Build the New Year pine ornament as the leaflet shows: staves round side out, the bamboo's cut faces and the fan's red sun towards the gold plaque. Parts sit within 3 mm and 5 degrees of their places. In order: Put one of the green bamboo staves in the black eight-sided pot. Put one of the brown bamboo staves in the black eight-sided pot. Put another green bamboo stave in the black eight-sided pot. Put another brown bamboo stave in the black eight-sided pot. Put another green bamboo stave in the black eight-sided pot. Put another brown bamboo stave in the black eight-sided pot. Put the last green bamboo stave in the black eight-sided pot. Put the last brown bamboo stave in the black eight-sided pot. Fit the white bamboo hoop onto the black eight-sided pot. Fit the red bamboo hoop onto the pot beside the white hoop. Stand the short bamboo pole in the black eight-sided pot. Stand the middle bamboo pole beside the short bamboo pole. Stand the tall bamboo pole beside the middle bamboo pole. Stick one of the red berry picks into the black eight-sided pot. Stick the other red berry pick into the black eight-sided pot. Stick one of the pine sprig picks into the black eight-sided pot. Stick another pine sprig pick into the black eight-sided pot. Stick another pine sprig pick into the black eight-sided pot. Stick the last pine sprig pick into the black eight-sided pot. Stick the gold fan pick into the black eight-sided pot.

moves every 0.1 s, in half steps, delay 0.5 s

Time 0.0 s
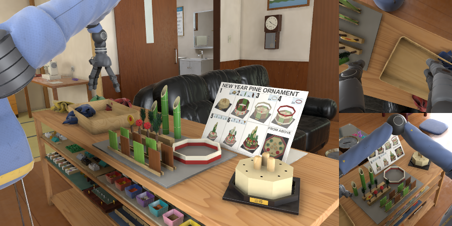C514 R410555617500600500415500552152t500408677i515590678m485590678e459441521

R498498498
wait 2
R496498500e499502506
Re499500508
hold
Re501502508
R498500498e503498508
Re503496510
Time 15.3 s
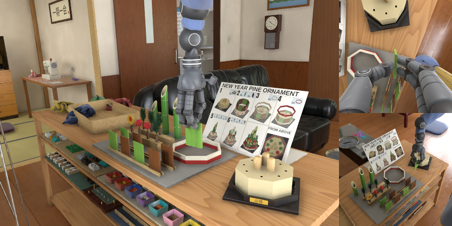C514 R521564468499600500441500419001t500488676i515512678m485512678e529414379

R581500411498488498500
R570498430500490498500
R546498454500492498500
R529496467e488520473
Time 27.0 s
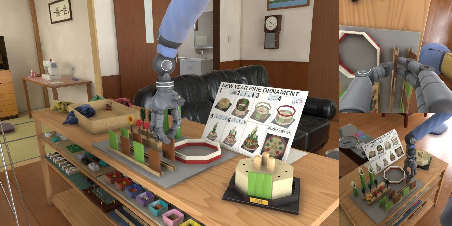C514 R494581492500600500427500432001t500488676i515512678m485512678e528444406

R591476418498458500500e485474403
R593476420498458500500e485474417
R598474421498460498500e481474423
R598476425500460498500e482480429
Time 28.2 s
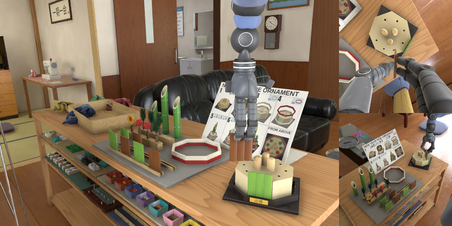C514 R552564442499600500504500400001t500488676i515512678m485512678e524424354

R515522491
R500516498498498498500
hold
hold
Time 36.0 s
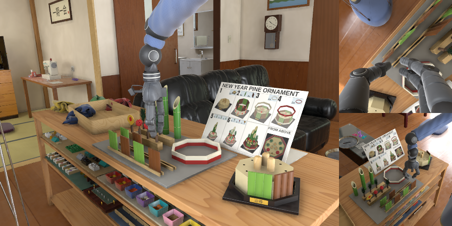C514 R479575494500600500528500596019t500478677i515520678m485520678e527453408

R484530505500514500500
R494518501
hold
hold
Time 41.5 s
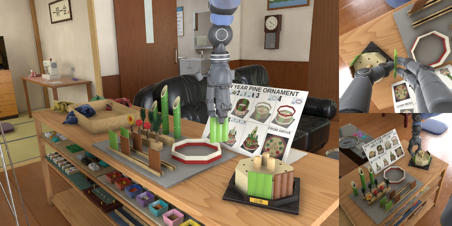C514 R541561474499600500470500595001t500487676i515511678m485511678e529430377

R594496424500450498500
R579504435498458498500
R560514449498466498500e503504510
R534522471500480498500e503506512
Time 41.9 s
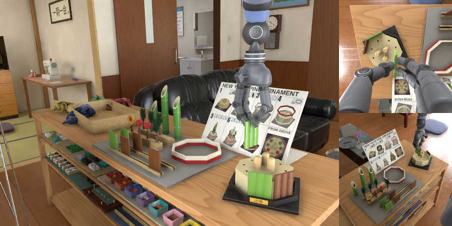C514 R567560458499600500432499574001t500487676i515511678m485511678e527426369

R513524489500492496500e503516510
R500516500t500514494m500489495e501518506
R496502500500500498500e503508506
hold
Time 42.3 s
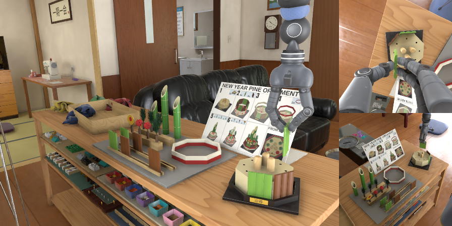C514 R586561444499600500412499548001t500487676i515511678m485511678e527425368

R496496500
hold
hold
hold
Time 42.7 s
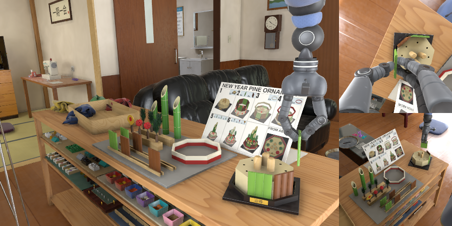C514 R590565441500600500409500542001t500487676i515511678m485511678e527426368

hold
R496518502
R494540503502502498500
R492558503504504502500
R494560499505502506500
R494556501505500508500
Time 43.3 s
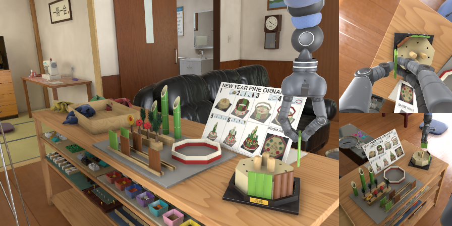C514 R590566441500600500409500542001t500487676i515511678m485511678e527426368

R494546501505500508500
R494534501
R496524500
R496518500
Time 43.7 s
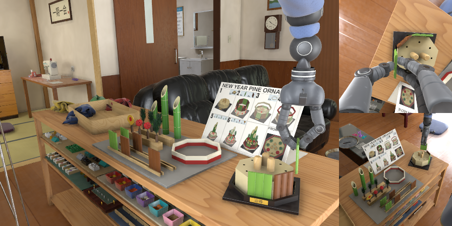C514 R589575442499600502410498543001t500487676i515511678m485511678e528433371

R496518502500500496500
R496516500497500494500e501510514
R496514500497500492500
R496506502
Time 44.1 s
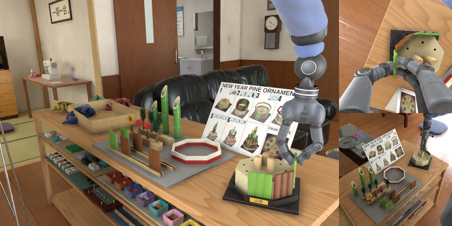C514 R588584442494600504410493543001t500487676i515511678m485511678e528437374

hold
hold
hold
Rt500507497i500494498m500494498
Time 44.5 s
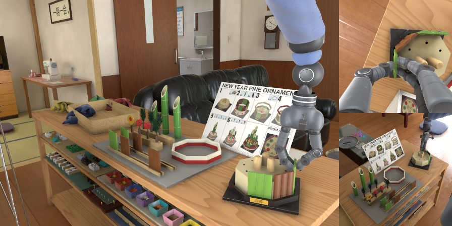C514 R588589442496600503410496543001t500487676i515511678m485511678e528439376

Rt500499500i500499500m500499500
Rt500498500i500501500m500502500
Rt500497500i500503500m500503500
Rt500497500i500504500m500504500
Rt500496500i500506500m500505500
hold
R498498498
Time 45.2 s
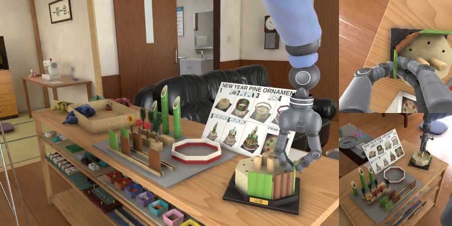C514 R588590442498600502410497543003t500486676i515511678m485512678e528439376

hold
hold
hold
R496496500
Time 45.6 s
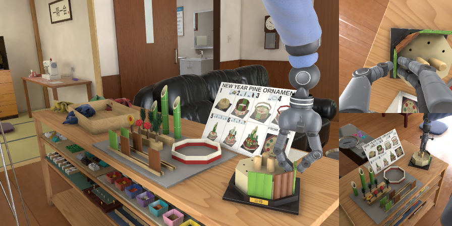C514 R588590442498600502410497543010t500482676i515515678m485516678e528439376

hold
hold
R498472500
R494444503t500498500i500502500m500502500
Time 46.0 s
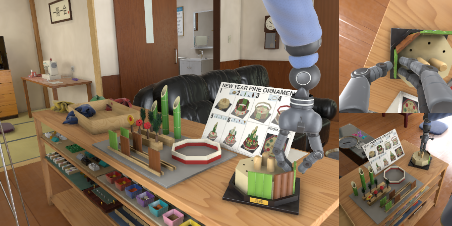C514 R588591442498600502410497543015t500480676i515518678m485518678e528439376

R483416508500496500500
R463408513498490500500t500498500m500502500
R428428528498478500500e498462476
R395460543498468500500e499476486
R376490551498462500500e500488498
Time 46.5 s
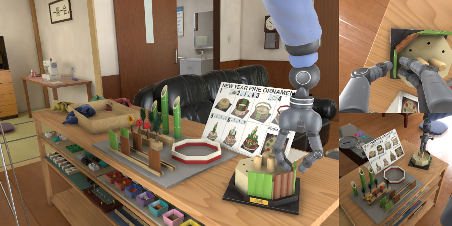C514 R588587442498600502410497543015t500480676i515518678m485518678e528437373

R372506551500462502500e503500508
R372512553500460502500e503504516
R372514551500460502500e504508520
R372510551500462500500e507506530
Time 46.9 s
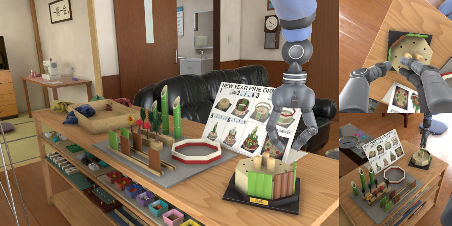C514 R578572446499600502406498533019t500478676i515520679m485520678e527428367

R372510549500462500500
R372510551500462500500
R374510551500462502500
R372514551500462502500e507512558
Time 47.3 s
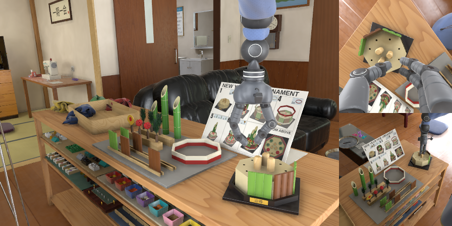C514 R552573456499600501400499505019t500478676i515520679m485520678e527428369

R372512551500462500500
R374510551500462500500
R376512549500462500500
R391508544500466500500e500518570
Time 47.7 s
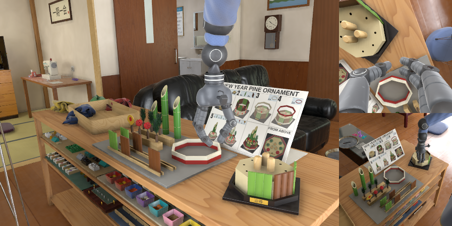C514 R526576467500600501403500477019t500478676i515520679m485520678e529430379

R407508536500472500500e499512562
R432504526500480502500e496510547
R455502516500486502500
R477500508
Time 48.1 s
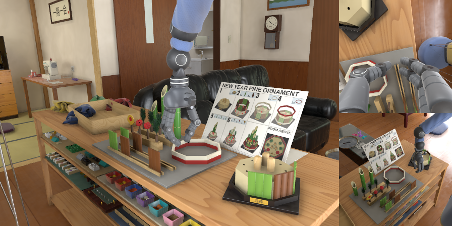C514 R499579477500600500413500451019t500478676i515520679m485520678e530433396

R490498503
hold
hold
hold
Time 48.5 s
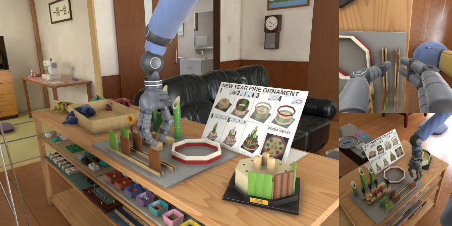C514 R482581484500600500423500436019t500478676i515520679m485520678e529435409

hold
hold
R498512498
R500528498
R500540498
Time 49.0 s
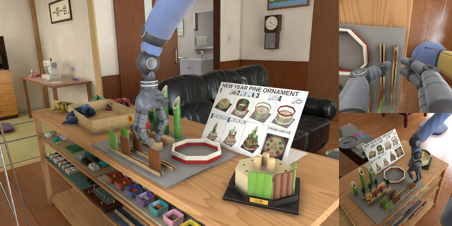C514 R480581485500600500425500434019t500478676i515520679m485520678e529436409

R500540498
R498532498
R496520500
R496510500
R498502500
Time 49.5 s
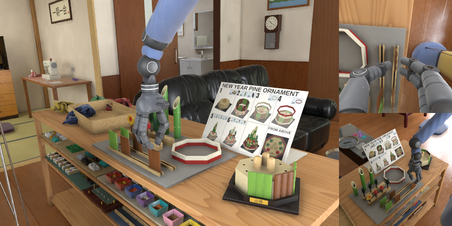C514 R481586484499600500425499434019t500478676i515520679m485520678e529439410

hold
Rt500504500i500495500m500496500
Rt500505500i500494500m500495500
Rm500495500
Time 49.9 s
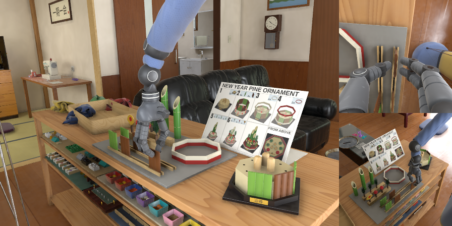C514 R481591484499600500425500434019t500478676i515520679m485520678e528443410

Rt500505500i500494499m500495500
Rt500505500i500494499m500495500
Rt500505500i500494500m500495500
Rt500500501i500499500m500494500
Rt500503499i500498499m500497499
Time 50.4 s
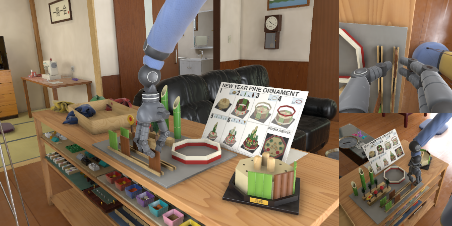C514 R481591484499600500425500434012t500482676i515516679m485517678e528443410

Rt500509496i500494497m500494497
Rt500515493i500489495m500491495
Rt500516492i500488495m500489495
Rt500516493i500487495
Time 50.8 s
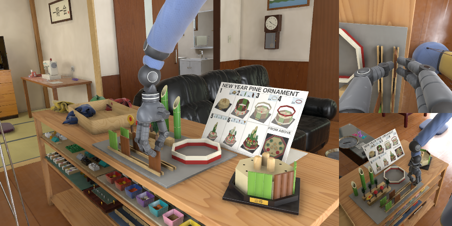C514 R481591484499600500425500434004t500486677i515512678m485513679e528443410

Rt500515493
hold
Ri500488495
R498494500
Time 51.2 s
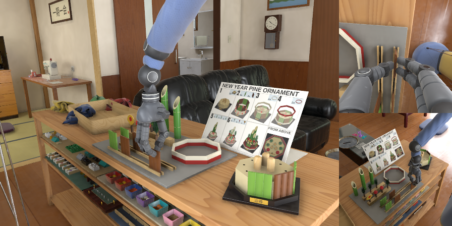C514 R481591484499600500425500434002t500486677i515511678m485511678e528443410

R498476500
R500454500e505470484
R511434493500502498500e508452471
R528428479500504498500e508446449
R559442461500510500500
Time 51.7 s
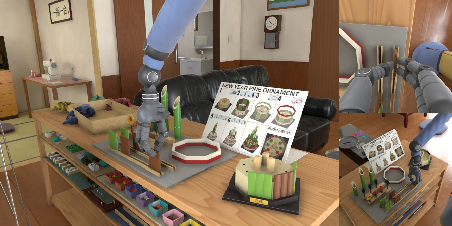C514 R481591484499600500424500434001t500487676i515511678m485511678e528443410

R583464445500514502500
R599476437498516500500
R601478435498516500500e493476398
R597478437500516500500e489476403
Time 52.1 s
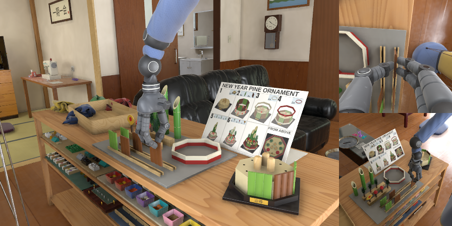C514 R483581483500600500424501435001t500487676i515511678m485511678e529437408

R599478437500516498500e488478405
R597480435498514498500e484502403
R599478437498516498500e480512407
R595480436498516500500e479510420
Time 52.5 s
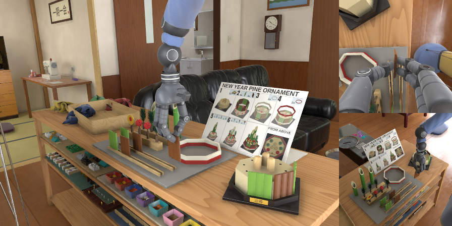C514 R501574472500600500418500443001t500487676i515511678m485511678e530429389

R593478442500514498500e482492435
R580486449500512498500e486494451
R565486458500512498500e489498463
R546484470e492496475
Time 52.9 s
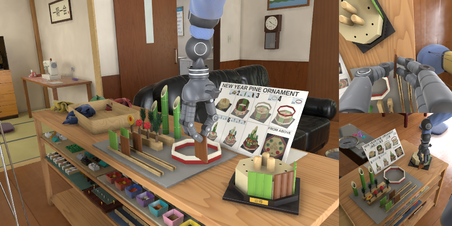C514 R523570458500600500412500452001t500487676i515511678m485511678e528425370

R528490479500504498500e494496482
R513494491e497502492
hold
hold
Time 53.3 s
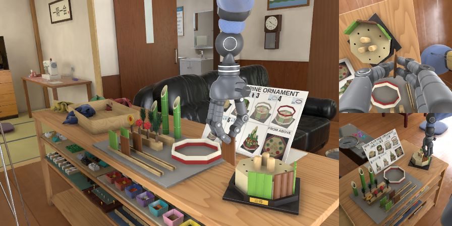C514 R541566447499600500408500462001t500487676i515511678m485511678e524426356

hold
hold
hold
hold
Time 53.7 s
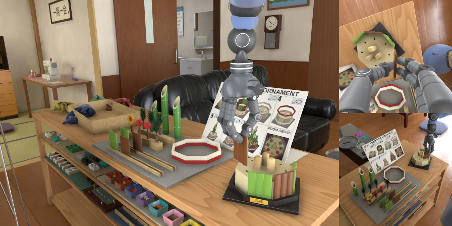C514 R547565443500600500407500464001t500487676i515511678m485511678e523425353

R498506500497502506500
R500516500495502512500
R500534502
R498548502
R498558500500500496500
R500558500503500492500
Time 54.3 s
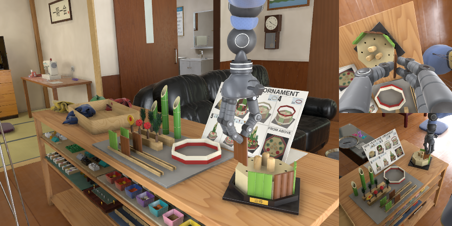C514 R547565443500600500406500465001t500487676i515511678m485511678e523425354

R500550500505500490500e500522504
R498538500503500492500
R498526502503500494500
R498520500
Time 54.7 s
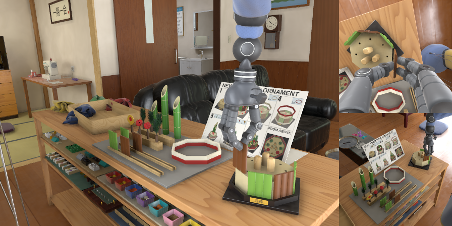C514 R548574443494600498406494465001t500487676i515511678m485511678e525429359

R498518498500500500500
R498518500498500502500
R498518502498500504500
R498512502499500506500
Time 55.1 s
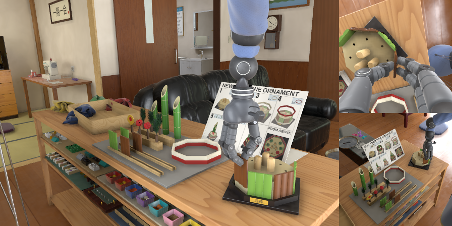C514 R548585444500600500406500465001t500487676i515511678m485511678e525433361

R498504502
R498500500
hold
Ri500487495
